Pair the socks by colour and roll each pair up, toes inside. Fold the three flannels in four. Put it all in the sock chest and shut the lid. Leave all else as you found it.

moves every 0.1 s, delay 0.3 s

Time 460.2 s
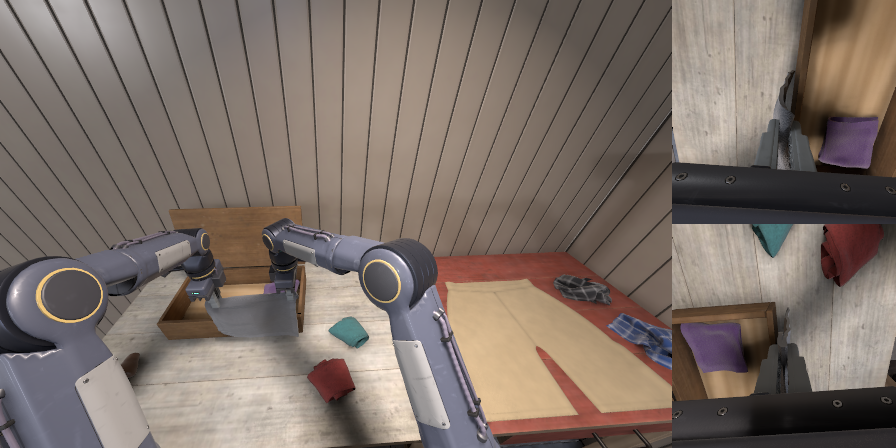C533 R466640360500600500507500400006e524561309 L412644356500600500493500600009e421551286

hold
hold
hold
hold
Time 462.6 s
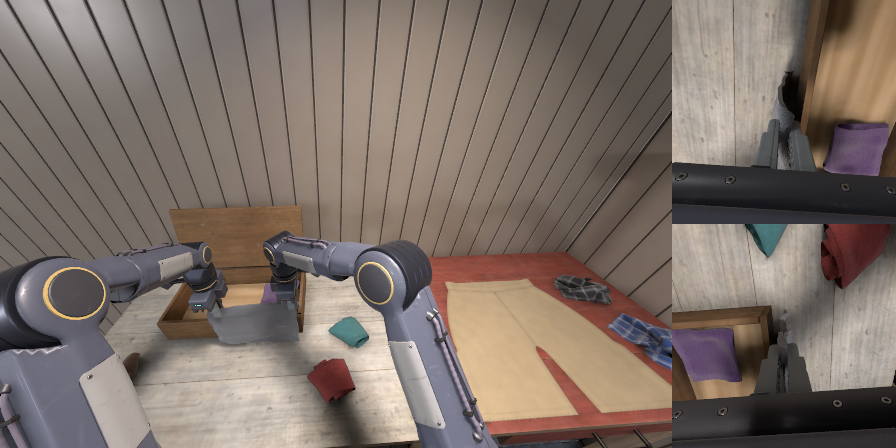C533 R466650358500600500507500400006e522563310 L412653353500600501492499600010e420552287

R503515481503500501500 L502515481502500501500
R503515481 L502515481503500500500
R503515481502500500500 L502515481
R503516481503500500500 L502516481502500501500
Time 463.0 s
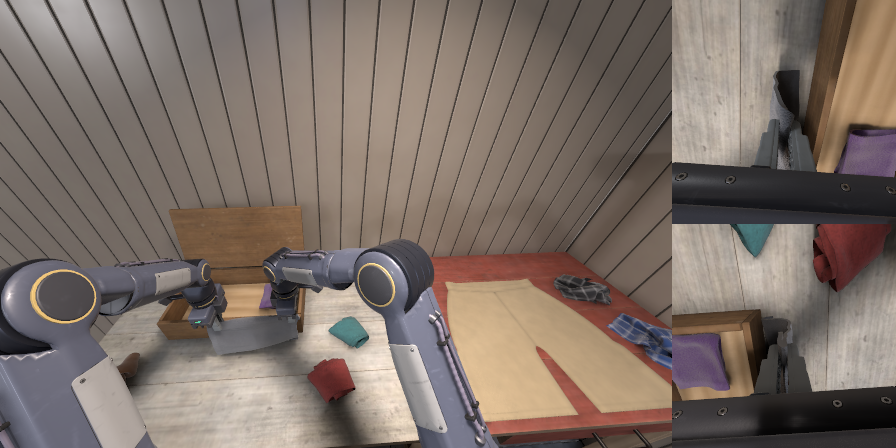C533 R467657351500600503507503400006e522561308 L412660347500600503492497600010e419551285

R502515481 L502515482503500501500
R503515480502500500500 L503515481
R503515480503500500500 L502515479502500500500
R503515479 L502515479502500500500
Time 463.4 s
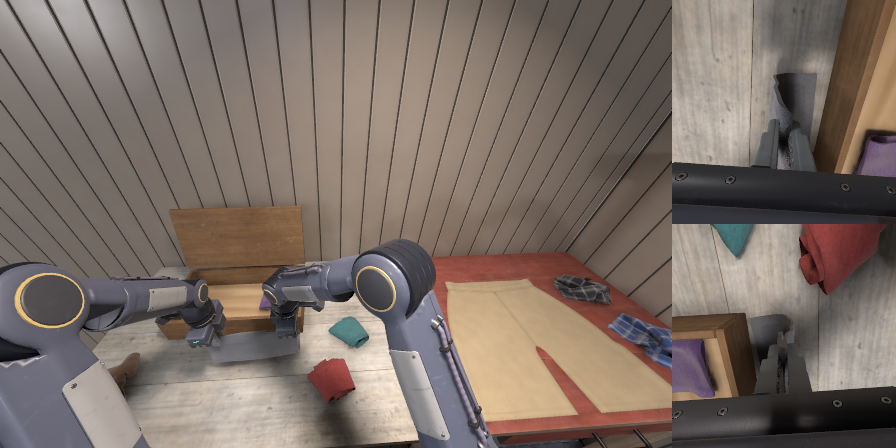C533 R468664343500600507507507401006e521559305 L413667339500600507492493599010e418550283

R503515479502500500500 L502514479503500501500
R503515479503500500500 L502515479503500501500
R503514480503500500500 L503514480
R503514480502500500500 L502514480502500500500
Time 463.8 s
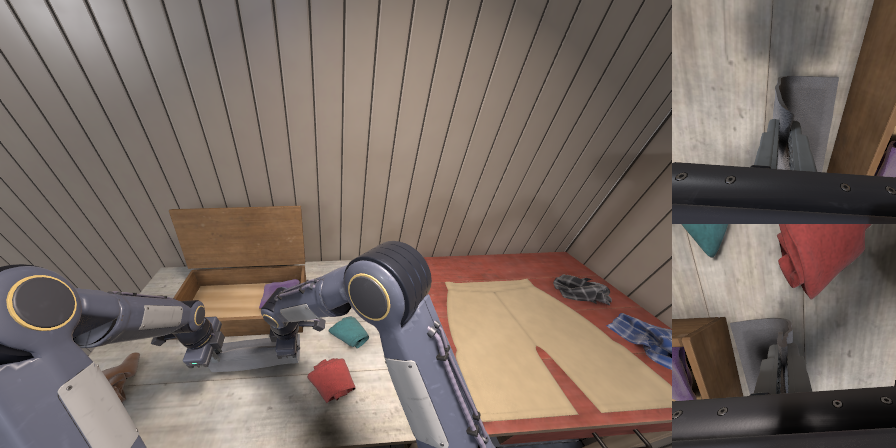C533 R468671335499600510507510401006e518557302 L413674331500599510492490599010e417550282

R503515480503500500500 L502515480503500500500
R502514481504500500500 L502515481504500501500
R502513481503500500500 L502515481504500501500
R503514481503500500500 L502515481503500501500
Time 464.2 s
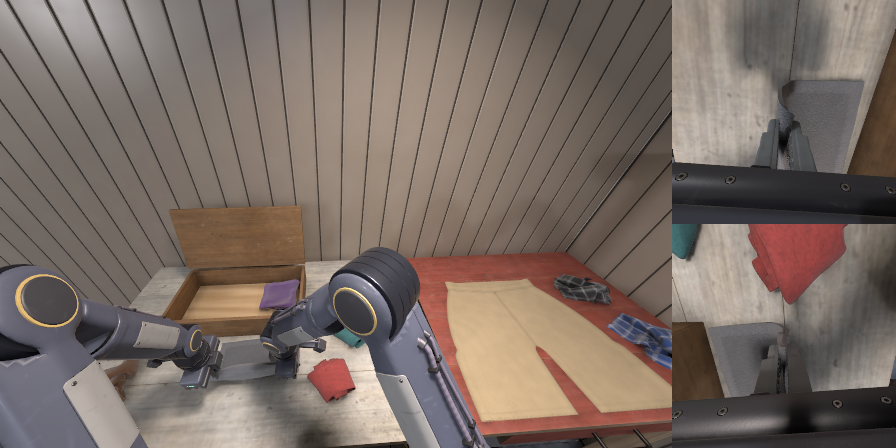C533 R469677327499599514507514401006e513557297 L414680323500599514492486599010e416551282

R502513482504500501500 L502514481503500500500
R502513482504500501500 L502513482503500500500
R503512482503500500500 L502511482504500501500
R503511482503500500500 L502510482503500501500
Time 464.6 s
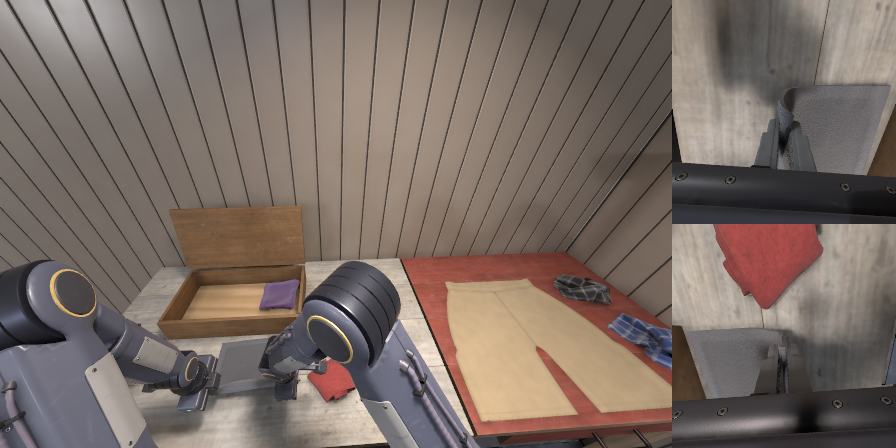C533 R470684319499598519507519402006e505558291 L415687315499598519492481598010e417553286

R502510483503500500500 L502507483503500501500
R502510483503500500500 L502505483503500501500
R502508485503500500500 L501503485
R503507487 L502501488502500500500
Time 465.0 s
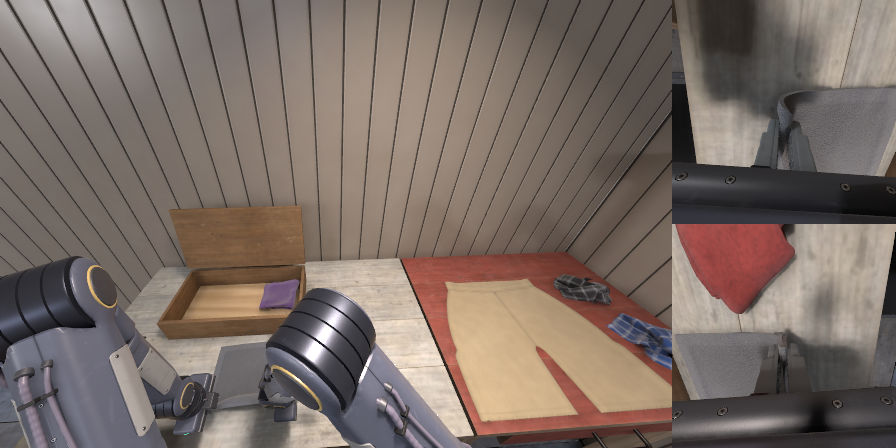C533 R470689312498597523507523403006e497559282 L415692308499597524493476597010e417556292

R502504491501500500500 L501501491e492504500
R502503494501500500500 L501500493e494503499
R501501496 Le497501500
R501500498
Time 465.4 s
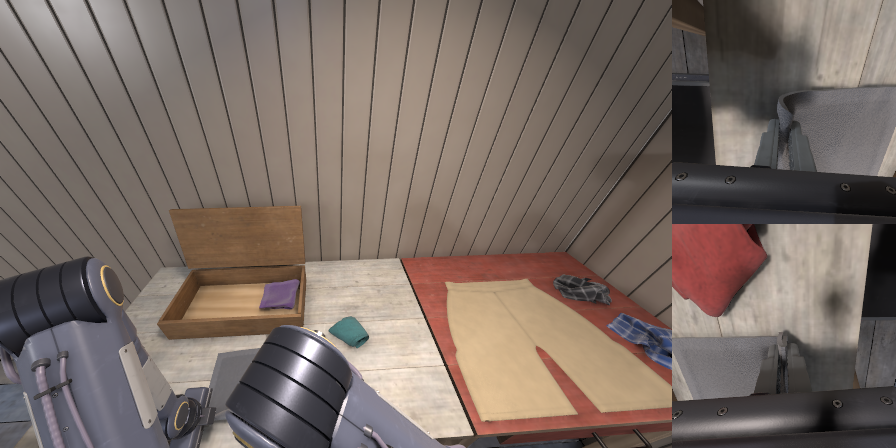C533 R471692307499596526507526404006e491562272 L416693303498596527493473596009e416559295

hold
hold
R501498499500500500516 L501498499501499500516
R501497499 L501497498500499500500
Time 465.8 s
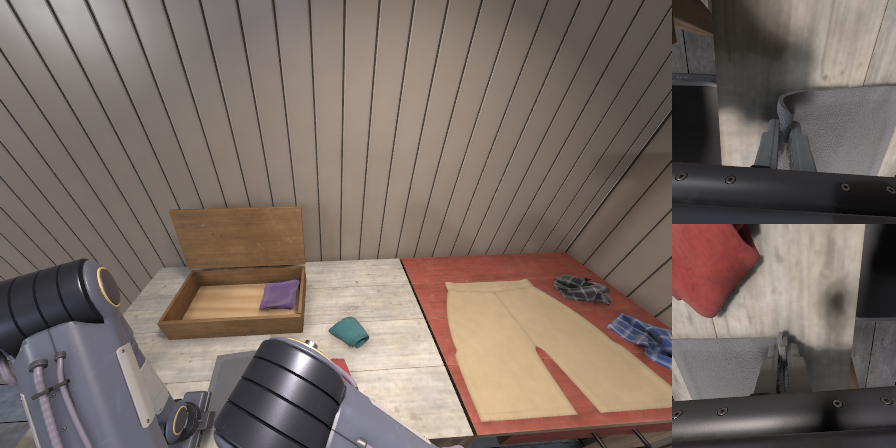C533 R471693306499596527507527404006e489563270 L416694301498596527493473596009e414560295

R501497497498500500500 L501497496498500500500
R501498494496500500500 L501498494495500500500
R501500490493500500500 L501499490492500500500
R501500486490500500500 L501499486490500500497
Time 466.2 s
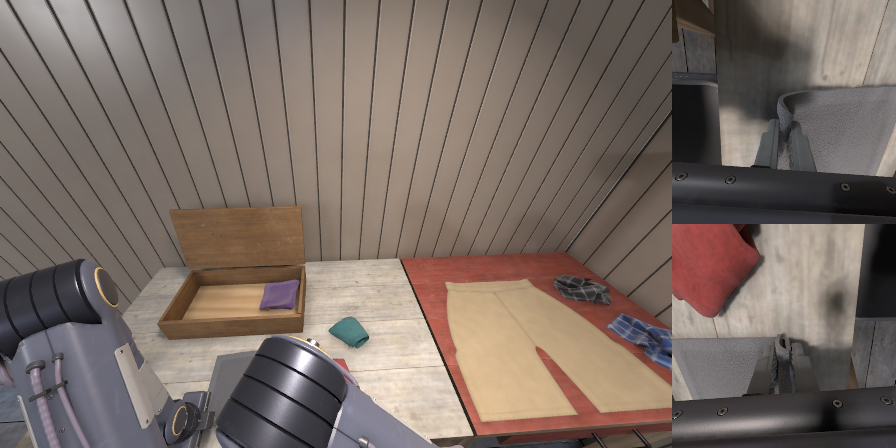C533 R471693305499596527507527404022e489563270 L416693301498596527492473596012e414559294

R501500483489500500500 L501499483490500500500
R502500482490500500500 L502499482491500500500
R502499485491500500500 L502499485491500499500
R502496490492500499507 L502496490492500499507
